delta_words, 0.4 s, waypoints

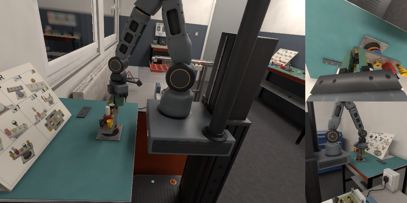R -129 365 700, 0 100 0, 56 0 -83, 16. Base. Camera 480, 4 44 90, 99 -10 0

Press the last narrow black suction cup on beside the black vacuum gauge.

R up 3 open 15 B500500500
